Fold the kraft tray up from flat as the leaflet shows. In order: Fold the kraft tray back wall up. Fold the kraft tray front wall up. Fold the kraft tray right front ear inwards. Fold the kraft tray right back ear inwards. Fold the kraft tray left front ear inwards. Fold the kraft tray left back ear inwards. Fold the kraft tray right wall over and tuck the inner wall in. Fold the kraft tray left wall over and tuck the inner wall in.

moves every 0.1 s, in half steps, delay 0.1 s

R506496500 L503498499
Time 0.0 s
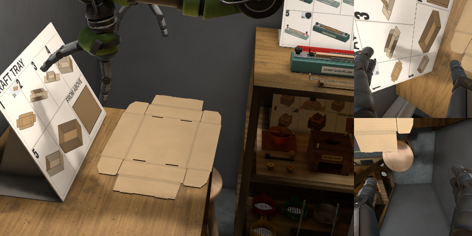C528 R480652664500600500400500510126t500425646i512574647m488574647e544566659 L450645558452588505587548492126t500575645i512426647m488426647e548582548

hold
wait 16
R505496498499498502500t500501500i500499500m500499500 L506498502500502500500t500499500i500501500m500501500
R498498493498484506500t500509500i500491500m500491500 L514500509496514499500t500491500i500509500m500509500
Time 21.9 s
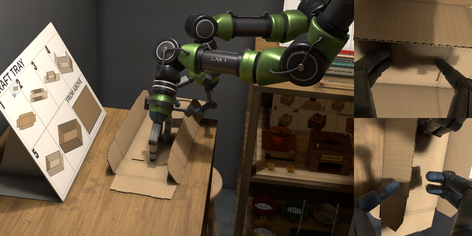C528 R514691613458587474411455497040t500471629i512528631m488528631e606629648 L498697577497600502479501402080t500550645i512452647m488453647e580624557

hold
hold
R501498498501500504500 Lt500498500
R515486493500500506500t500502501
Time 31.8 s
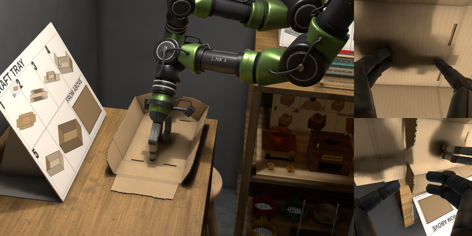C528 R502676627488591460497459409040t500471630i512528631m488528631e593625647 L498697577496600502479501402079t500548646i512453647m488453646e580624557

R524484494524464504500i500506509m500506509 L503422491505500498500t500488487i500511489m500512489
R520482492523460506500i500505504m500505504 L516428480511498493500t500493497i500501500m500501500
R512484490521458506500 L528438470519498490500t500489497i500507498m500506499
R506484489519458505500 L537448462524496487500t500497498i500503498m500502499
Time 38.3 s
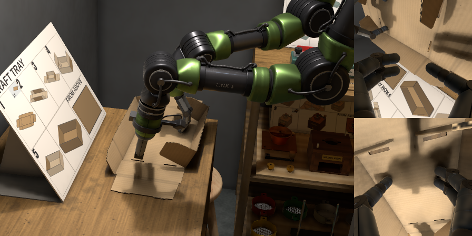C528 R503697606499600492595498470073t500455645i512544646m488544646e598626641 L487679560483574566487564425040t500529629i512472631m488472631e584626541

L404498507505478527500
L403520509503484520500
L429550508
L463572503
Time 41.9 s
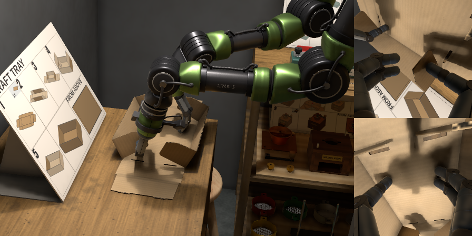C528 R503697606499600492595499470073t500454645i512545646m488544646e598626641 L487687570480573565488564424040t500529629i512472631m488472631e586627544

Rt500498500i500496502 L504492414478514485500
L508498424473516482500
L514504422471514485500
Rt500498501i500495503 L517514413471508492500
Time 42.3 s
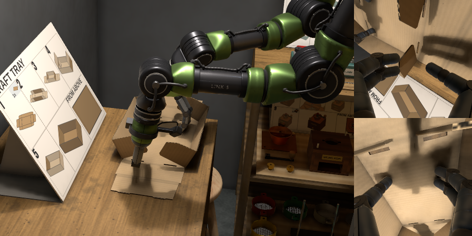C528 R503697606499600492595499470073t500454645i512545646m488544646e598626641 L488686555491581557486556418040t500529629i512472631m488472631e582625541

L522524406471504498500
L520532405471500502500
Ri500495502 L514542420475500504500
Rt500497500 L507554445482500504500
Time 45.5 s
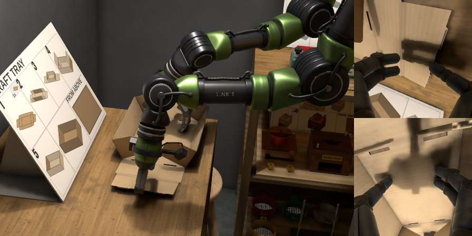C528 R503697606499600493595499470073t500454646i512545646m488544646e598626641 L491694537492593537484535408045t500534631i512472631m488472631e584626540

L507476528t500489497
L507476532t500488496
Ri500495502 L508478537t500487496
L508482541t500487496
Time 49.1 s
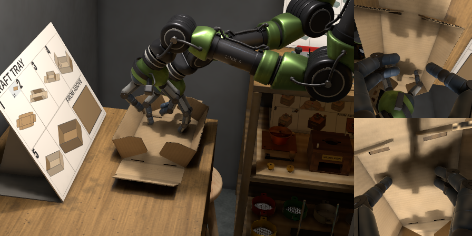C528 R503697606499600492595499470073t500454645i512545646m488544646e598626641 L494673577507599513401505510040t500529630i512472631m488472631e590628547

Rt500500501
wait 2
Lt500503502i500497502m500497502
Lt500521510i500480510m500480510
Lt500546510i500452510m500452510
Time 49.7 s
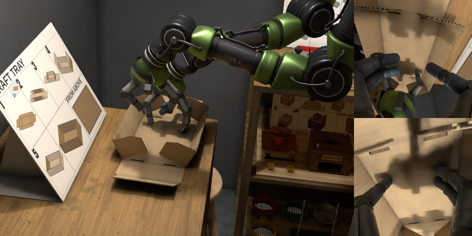C528 R503697606499600492595499470073t500455646i512545646m488544646e598626641 L494673577507599513401505512041t500529630i512472631m488472631e590628547

Lt500562499i500435498m500435498
Lt500553490i500444488m500444488
Rt500500499 Lt500531488
Lt500515491
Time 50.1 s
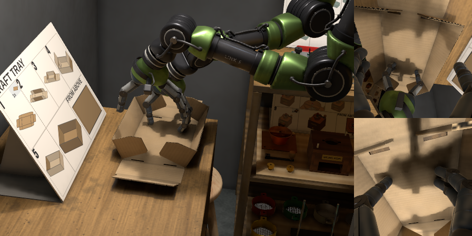C528 R503697606499600492595499470073t500455646i512545646m488544646e598626641 L494673577507599513401505511126t500588636i512410637m488411637e590628547

Lt500506495
hold
Rt500500501 L502516507499500497500
Ri500492502 L506546517499500496500
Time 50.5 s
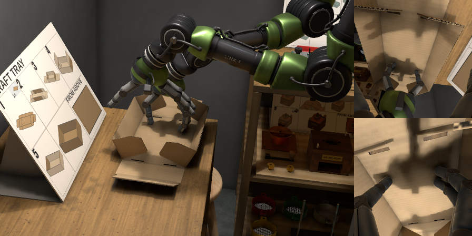C528 R503697606499600492595498470073t500454645i512545646m488544646e597626641 L494673577507599513401505511126t500603627i512398629m488398629e590628547

L507576522500500489500
L503594514498500482500
L510578502
L527546495499500496500
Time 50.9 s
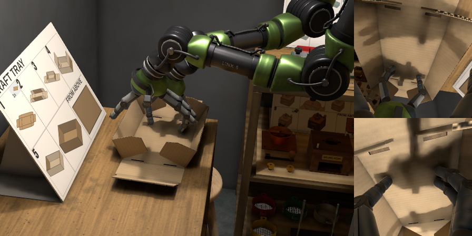C528 R503697606499600492595499470073t500454645i512544646m488544646e598626641 L495683580512598513401511511126t500602627i512398629m488398629e588627548

L545518493500500506500
L554504492502500511500
L548508492501500515500
L529514496502500518500
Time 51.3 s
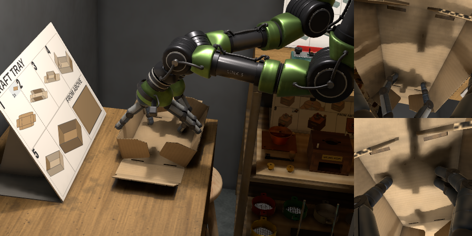C528 R503697606499600492595498470073t500455645i512545647m488544646e598626641 L500688579511599513401510511126t500603626i512398629m488398629e594628547

L513520498501500520500
L504524499503500520500
L494522498
L478514496501500498500
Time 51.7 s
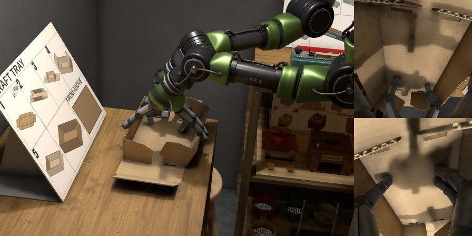C528 R503697606499600492595498470073t500455645i512545647m488544646e598626641 L503690578499599514401498511126t500603626i512397628m488398628e603630544

L472512494500500489500i500503502
L474518495i500504503
Rt500502500 L486520497499500496500i500504503m500502502
hold
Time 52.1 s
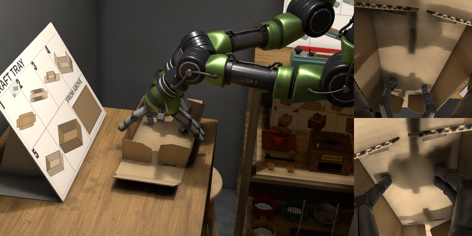C528 R504697606499600492595498470073t500454646i512544647m488544646e597626641 L500691578501599514401500511126t500603627i512397628m488397628e599629545

Ri500493501 Lm500502502
hold
Lm500503502
hold
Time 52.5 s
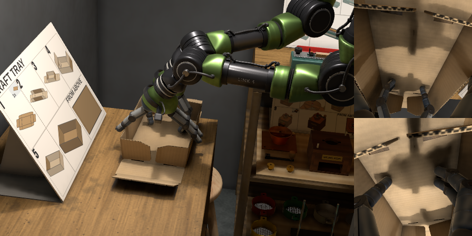C528 R503697606499600492595498470073t500454645i512544646m488544646e597626641 L499692578502599514401500511126t500603627i512398628m488397628e598629546

R503514503t500504496i500492495m500495494 Lt500497503i500504503m500504503
R503476503t500512485i500487484m500487484 L503518499t500496504
R501428504t500514485 L503520499t500495504m500501501
R497378503t500512488i500491489m500490490 L505520498t500493506i500501501
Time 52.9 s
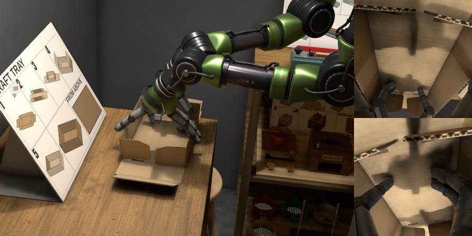C528 R504696607499600492595499470056t500461638i512533638m488535637e598627641 L498692578501599514401500511126t500605625i512399630m488399630e598629546

R501366504499502502500t500503499i500501500m500499499 L510518497t500494506i500502502m500502502
R505404517496514499500t500511494i500493497m500492497 L510520497
R507452532493530495500t500499500i500499499m500499499
R508488543490540492500t500505496i500493496m500494497 Lt500491507i500502502m500501501
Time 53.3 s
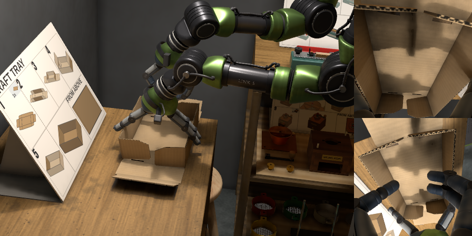C528 R504677608498600491594499466039t500472630i512528631m488527631e600627642 L498693578500599514401498512126t500607623i512398629m488399629e598629545

R510500548490544492500t500498501i500501500m500501501 Lt500492507i500503503m500503502
R511500546490544492500m500501501
R513500547489544494500
R513500547489544494500
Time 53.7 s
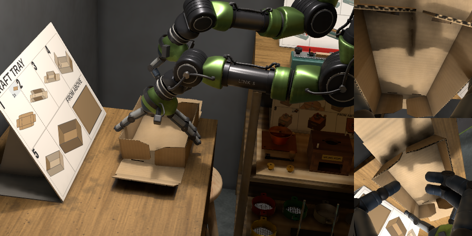C528 R505676616499599485582492444038t500471629i512527630m488527630e601627644 L498693578499599514401498512126t500604626i512396628m488399630e599629545

R512502549489546494500
R512504549490546492500
R510502548490544492500
R510502548490544492500
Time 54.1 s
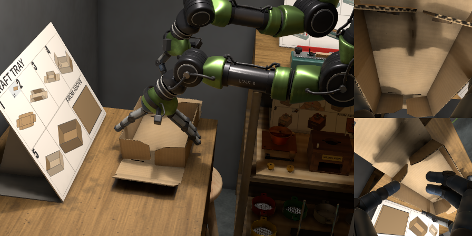C528 R507676624498598479564485425039t500471630i512528630m488527631e602628646 L498693578500599514401498512126t500604626i512397628m488400630e599629545

R511502546489544494500
R512502549489544494500
R512502549489544494500
R512502549490544492500
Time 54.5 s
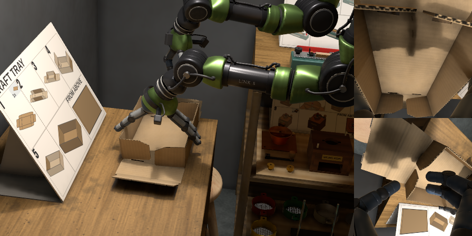C528 R509677631495596474545479413039t500471630i512528630m488527631e603628648 L498693578499599514401498512126t500604626i512397628m488400630e599629545

R512502549490544492500
R512504549489544494500
R510508548489544494500
R508520548487544495500
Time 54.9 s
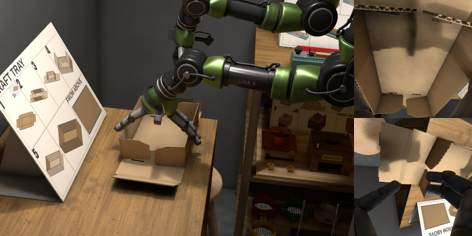C528 R511677641491595469517470406039t500471630i512528630m488527631e604628650 L498693578500599514401498512126t500604626i512397628m488400630e599629545

R504534548486542497500
R501544549485540499500
R499554549485538501500
R500576536482528502500
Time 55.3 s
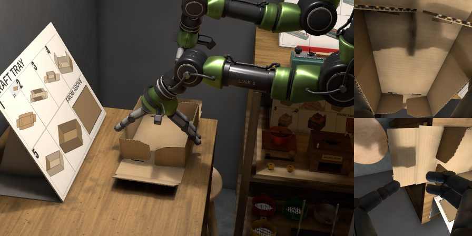C528 R511683649484592464493462408039t500471630i512528630m488527631e605628652 L498693578499599514401498512126t500604626i512397628m488400630e599629545

R501598522480514503500
R501600504482504504500
R499582496486500503500
R500550494
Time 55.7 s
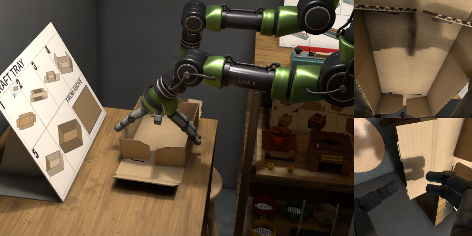C528 R511698652479587455485452414039t500471630i512528630m488527631e605628653 L498693578499599514401498512126t500604626i512397628m488400630e599629545

hold
hold
hold
hold
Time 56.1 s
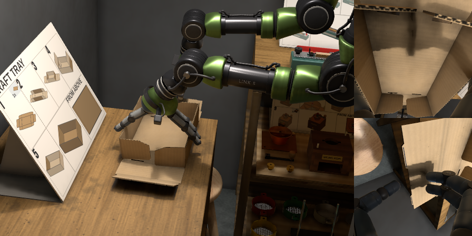C528 R511703652479586453486450415039t500471630i512528630m488527631e604628654 L498693578499599514401498512126t500604626i512397628m488400630e599629545

R497504478500502500500 L510506497
R495508456 L510498497
R494508451 L510496497
R497502463 Lt500494505i500502502
R499500474499500502500 Li500501500m500501501
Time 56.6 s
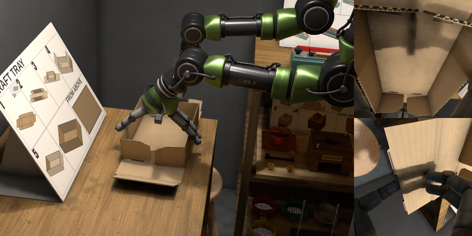C528 R510704647479586454485450415039t500471630i512528630m488527631e604628653 L499692578500599514401499511126t500603626i512399630m488401631e599629545

R501500481 L505504498
R500500487 L504512499i500501500
R500500494 L503518499i500501501m500501501
L504520499m500502502
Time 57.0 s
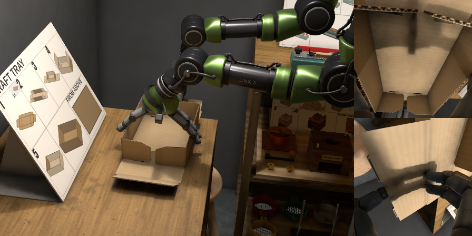C528 R510704643478586453485450415039t500471630i512528630m488527631e604628652 L499692578501599514401499511126t500602628i512400630m488401631e599629545

Lm500503502
Li500503502m500504503
hold
Lm500504503
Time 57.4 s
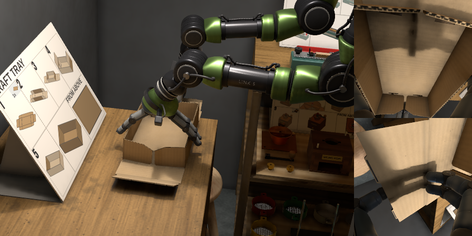C528 R510704643478586453485450415039t500471630i512528630m488527631e604628652 L499693578501599514401499511126t500601628i512400630m488401631e599629545

hold
R499482496503500499500 L503508499i500499500m500505504
R498448489507500498500 L501510498
R496420475511500498500 L501512498
R493408461513500498500 Lt500497502i500504503
R490414445511500498500
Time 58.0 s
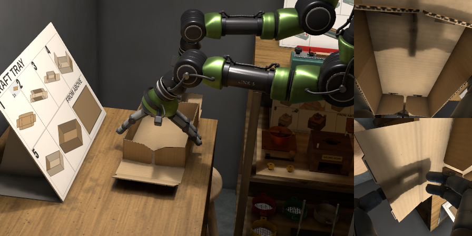C528 R509697641478587456485453413040t500471630i512528630m488527631e604628652 L499693578501599514401499511126t500601628i512397628m488400630e599629545

R487422431510500497500t500501499
R486434421 Lt500499501m500508506
R485444412
R487458408496500501500t500502499
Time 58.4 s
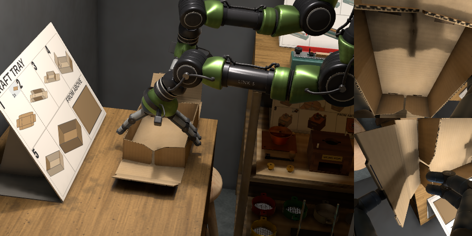C528 R508684631479590462484458411041t500470630i512528630m488527631e602628649 L499693578501599514401499511126t500600629i512399629m488400630e598629545

R487470406489500502500
R487488412480500503500t500502500
R489506426471498504500
R491514448471500504500
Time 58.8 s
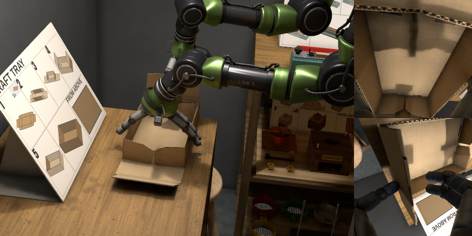C528 R505678616478588458484454413040t500471629i512528630m488527631e598627646 L499693578501599514401500511126t500602627i512399629m488401631e598629545

R496512471477500504500
R498508487489500502500t500503500 Li500502501m500506504
hold
R504498512500500500500t500500501
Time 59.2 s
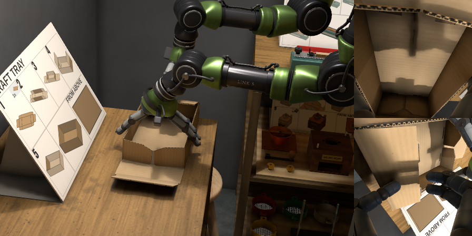C528 R504679609477581447486443419038t500472628i512528630m488527631e598627646 L499693578502599514401500511126t500602627i512399630m488401631e598629545

R509488539504500499500
R520482573506502502500t500499502
R535484602505508510500t500498502 Lt500497502i500499499
R549488618498512518500t500498502
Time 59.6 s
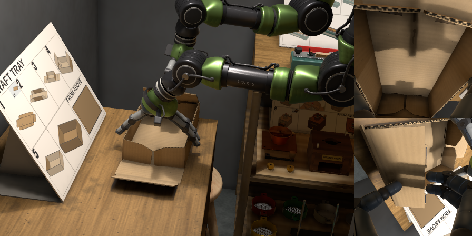C528 R505677614477582448486444418037t500473629i512528630m488527631e600627647 L499693578502599514401500511126t500602627i512401631m488403632e598629545

R555488624487514523500t500498501
R555492624480516525500t500499500
R554502626478516524500t500500499
R546510602484514520500t500500499
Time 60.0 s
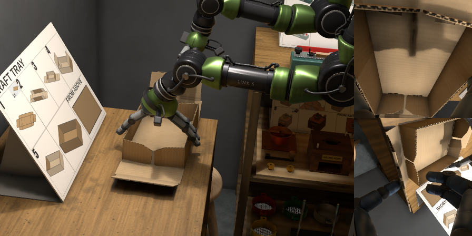C528 R513675634464576446486438422040t500471631i512528630m488527631e617630652 L499693578501599514401500511126t500601628i512400630m488403632e598629545

R528508563
R512504526496504505500
hold
hold
